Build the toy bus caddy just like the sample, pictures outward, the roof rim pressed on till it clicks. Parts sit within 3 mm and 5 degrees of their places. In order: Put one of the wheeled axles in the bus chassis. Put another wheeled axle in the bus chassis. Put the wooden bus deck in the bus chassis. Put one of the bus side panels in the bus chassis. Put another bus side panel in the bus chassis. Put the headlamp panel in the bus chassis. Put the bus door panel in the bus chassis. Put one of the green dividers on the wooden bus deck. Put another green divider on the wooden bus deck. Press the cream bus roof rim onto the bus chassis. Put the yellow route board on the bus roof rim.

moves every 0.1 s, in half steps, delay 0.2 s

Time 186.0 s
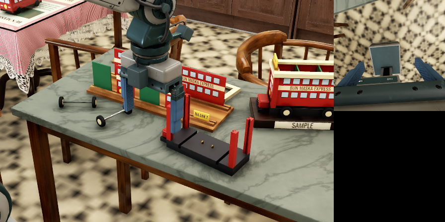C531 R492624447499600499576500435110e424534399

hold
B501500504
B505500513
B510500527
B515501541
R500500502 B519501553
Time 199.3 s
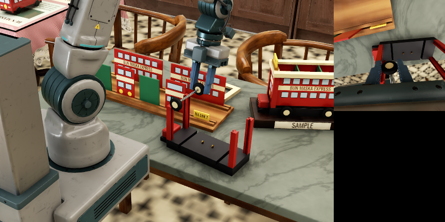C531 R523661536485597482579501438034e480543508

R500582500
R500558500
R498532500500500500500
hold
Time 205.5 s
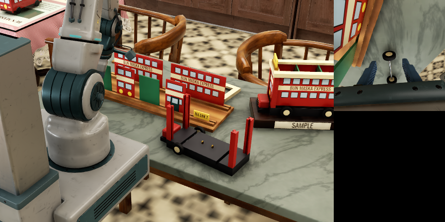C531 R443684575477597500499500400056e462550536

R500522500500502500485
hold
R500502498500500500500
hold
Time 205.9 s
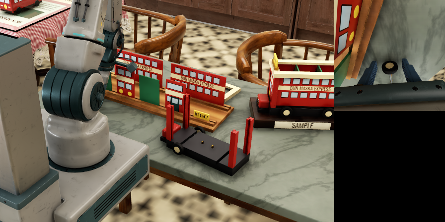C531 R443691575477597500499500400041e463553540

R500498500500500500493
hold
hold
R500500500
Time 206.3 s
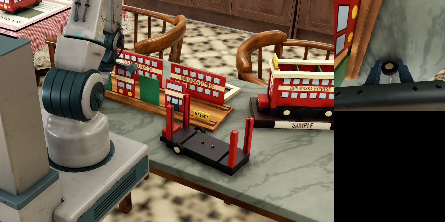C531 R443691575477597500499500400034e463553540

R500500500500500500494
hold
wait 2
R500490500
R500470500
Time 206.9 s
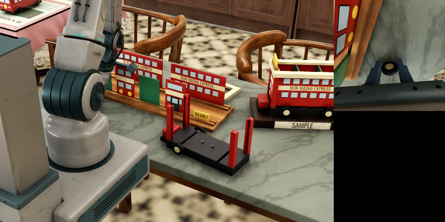C531 R443691575477597500499500400034e463553540

R504442496500496500500
R512416493500492500500
R525402485500488500500
R539404476500484500500
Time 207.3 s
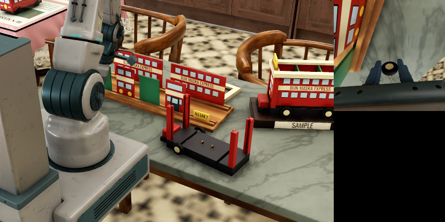C531 R445680575477597500502500400034e460546530

R554414467500482500500
R568428462498482500500
R579442455498480500500
R585454451498478500500
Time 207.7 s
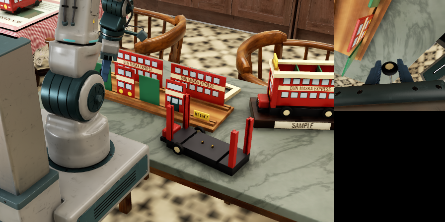C531 R455661569478597497514500401034e458538512

R589466447498478500500
R593476447498478500500
R595484448500476500500
R597490446500476500500
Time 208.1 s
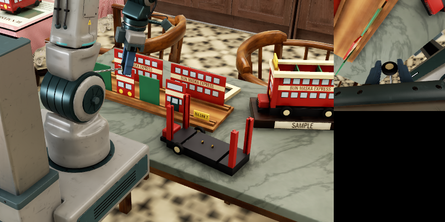C531 R474653558478597493530500405034e459536503

R597494444500476500500
R595498444498476500500
R595500446498476500500
R597502446498476498500
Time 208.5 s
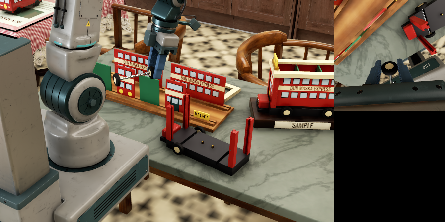C531 R495652546479597490546501411034e463536502

R597502446500478498500
R595502446500478500500
R595506446500478500500
R595512446498478498500
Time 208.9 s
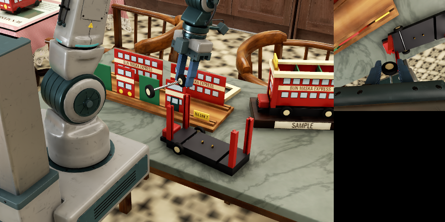C531 R515652535481597486560501420034e470538502

R593520447500480498500
R591530449500482498500
R583548453500482500500
R570568460498484500500
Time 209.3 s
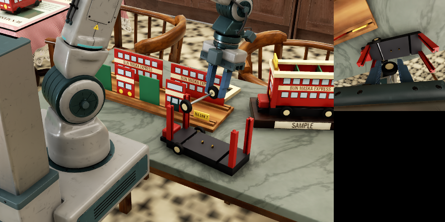C531 R535656524484597484572500430034e482542504

R552584473500486498500
R529596486500490498500
R510586495
R502564500
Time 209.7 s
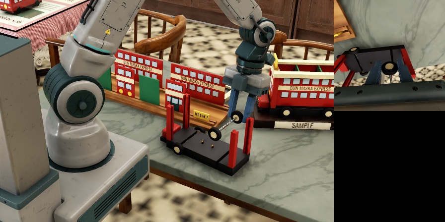C531 R547673518485597482579500438034e497551508

R500536502
hold
hold
hold
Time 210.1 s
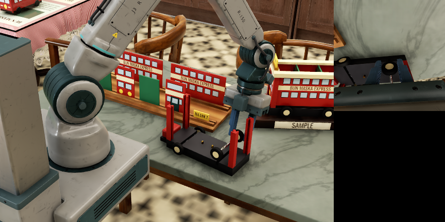C531 R547682518486597482579500438034e502555510

hold
R498508500
R498522500
R498532500500498500500
R500532500
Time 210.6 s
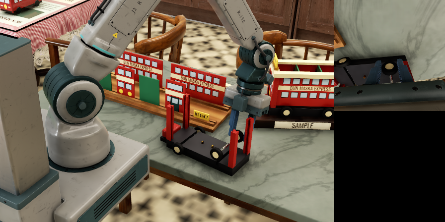C531 R547683518486597482579500438034e503556511

R500526500
R500522500
R500516500
hold
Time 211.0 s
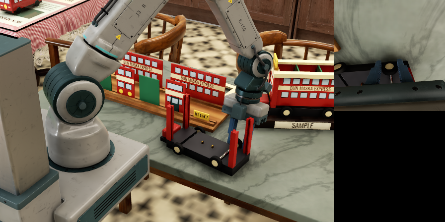C531 R547689518486597482579500439034e506560512

hold
hold
R500500500500500500514
hold
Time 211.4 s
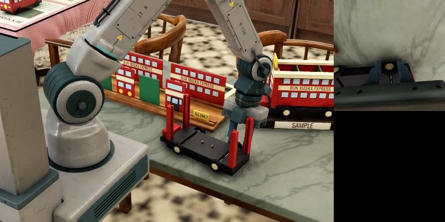C531 R547691518486597482579500439034e507560513

hold
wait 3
R498488500
R498468500
R500440500500500500536
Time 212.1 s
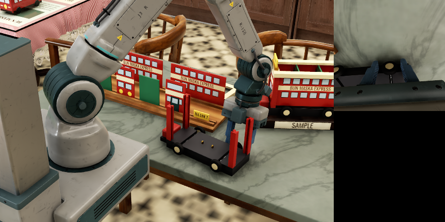C531 R547691518486597482579500439048e506560512

R500412500
R500394500
R500390500
R491402516500504500500
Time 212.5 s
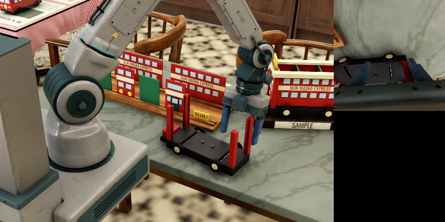C531 R547676518486597482579500439084e497551508

R478420541500508500500
R462444566500514500500
R451470585502518500500
R446488595502522498500
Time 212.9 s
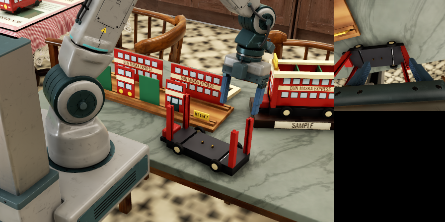C531 R543657523486598483577499436084e486544506

R444496599502524498500
R444498599504524498500
R444500599504526496500
R446500599504528496500
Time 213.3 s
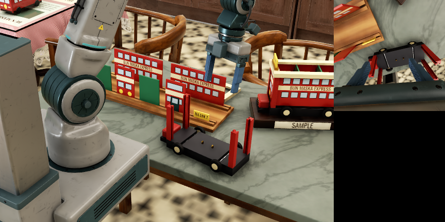C531 R532654543485598486565499424084e480544511

R446502601502528496500
R446502599502530496500
R444500599504530496500
R444498599504532496500
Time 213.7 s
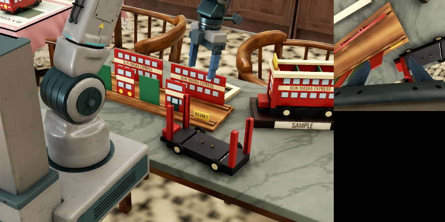C531 R520654564486599491548499412084e477545518

R444500599502532496500
R446502599502532494500
R446502599502532494500
R446500597502532494500
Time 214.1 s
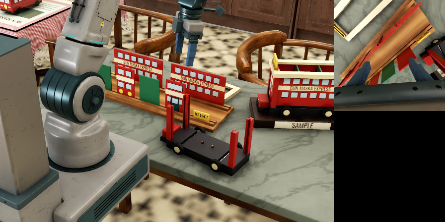C531 R508654585488599496526499404084e473548527

R446500597502532496500
R446500597502530496500
R446500597500530494500
R444500597500530494500
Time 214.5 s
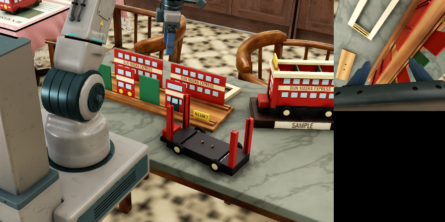C531 R496654606491600499503500400084e467553538

R444504599500530496500
R446510597500528496500
R448518595500526496500
R449532591500524496500
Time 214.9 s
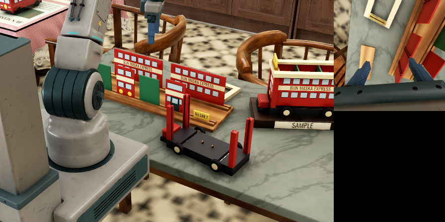C531 R484655626495600500481499402084e461562552

R451546587500524496500
R460564574500522496500
R469582554500518496500
R482580533500514498500
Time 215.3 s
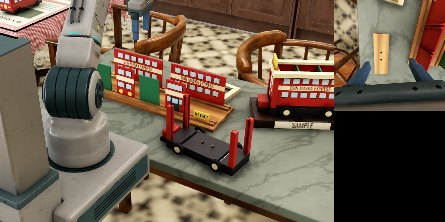C531 R473662645498600500463499407084e455579565

R493562516
R500536506502502500500
R500514500
hold
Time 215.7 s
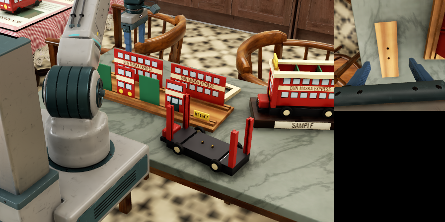C531 R470677651499600500456499410084e454589571

hold
R500500500
R500510500
R502528502
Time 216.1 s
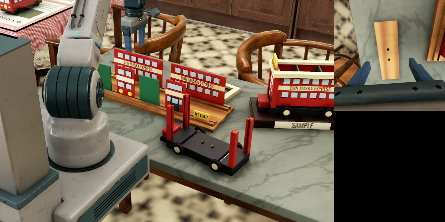C531 R470678651499600500456500410084e454589571

R502546502
R502560502
R500556500
R500542500
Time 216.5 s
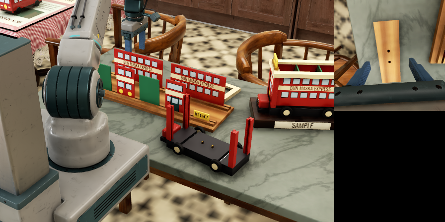C531 R470685652499600500456500410084e454593573

R502524500
hold
R500502500500502500460
R500498500500502500460
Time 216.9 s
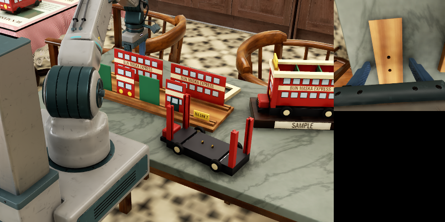C531 R470693652499600500456500410084e454597574

R500498500500500500460
R500500500500500498490
R500500498500500500490
R500500498500500500490
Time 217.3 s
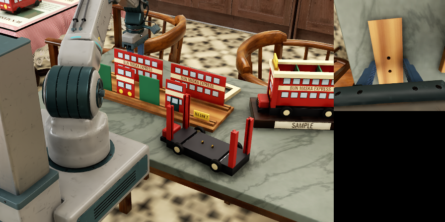C531 R470693652499600500455500411057e454597574

hold
R500498500
hold
hold
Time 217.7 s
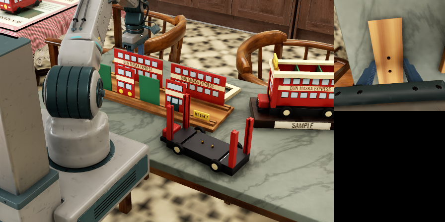C531 R470693652499600500455500411057e454597574

hold
R500488500
R500470500
R502440494
R505414486
R510398475500502500500
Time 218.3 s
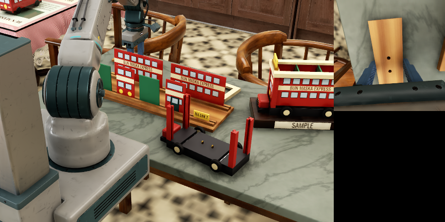C531 R470689652499600500455500411057e454593573

R516400459500504500500
R524410441
R530422428498504500500
R533436418498504500500
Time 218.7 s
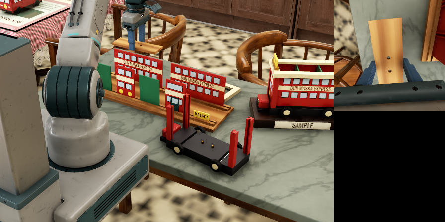C531 R473668645500600501454501411057e454576563

R537450410498504500500
R540462402500504500500
R542472398500504500500
R540480398498504500500
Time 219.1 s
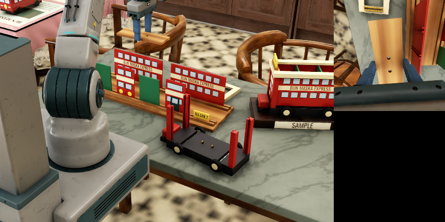C531 R480656627500600501451501413057e455559549

R542488398498504500500
R542494398498504500500
R542496396500506500500
R540498396
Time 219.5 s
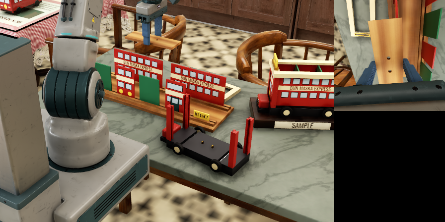C531 R489652606500600501449501414057e457548535

R542498396498504500500
R542500398498504502500
R542500398498506502500
R542500396500506500500
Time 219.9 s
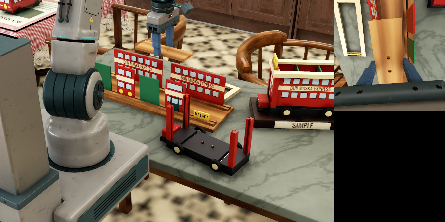C531 R498652584500600501446501416057e459542522

R540498396
R540498398498504500500
R542500398498504500500
R542500398498504500500
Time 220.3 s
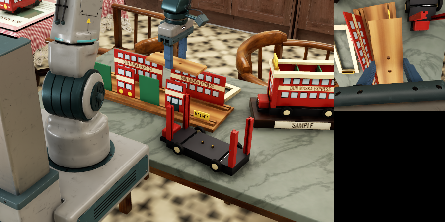C531 R507652562499600501443501418057e460538510

R540500396500504500500
R540500396500504500500
R542500396
R542506400498504500500
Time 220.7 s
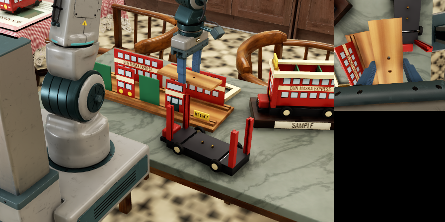C531 R516652540499600501441500419057e460536501

R540514404
R531522424
R519528453
R509524479
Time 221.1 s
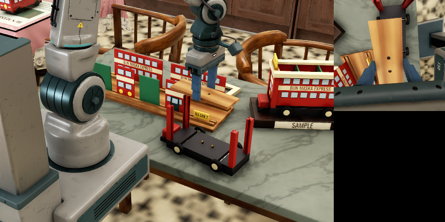C531 R524654519499600501439500421057e463536498

hold
R500502498
hold
hold
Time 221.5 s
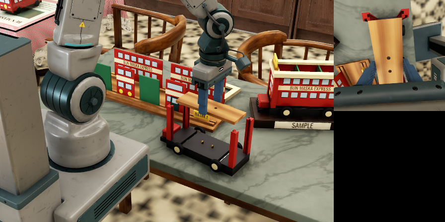C531 R526658515499600500439500421057e465536499

R498508502500502500500
R496524502
R498544502
R500566502
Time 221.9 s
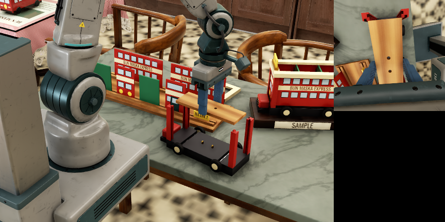C531 R526659515499600500439500421057e467537501

R500578500
R500582500
R500570500
R500550500
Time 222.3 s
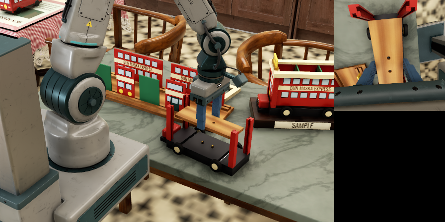C531 R525674515499600500439500421057e478542510

R500528500
hold
R500502500
hold
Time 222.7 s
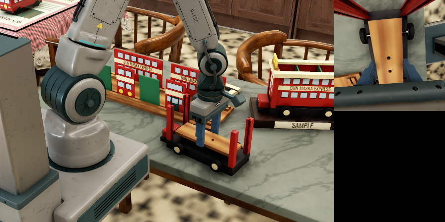C531 R526683515499600500439500421057e485546513

hold
R500504498
R500510498
R500514498
R498516500
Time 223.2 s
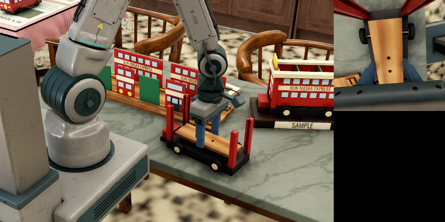C531 R526684515499600500438500421057e486546513

R498512500
hold
R500500500
hold
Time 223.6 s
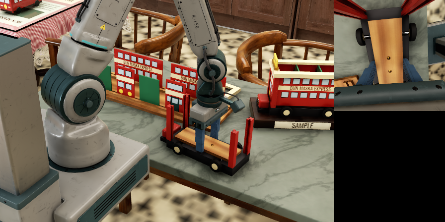C531 R525687515499600500439500421057e488548513

hold
R500500500500500500515
hold
hold
hold
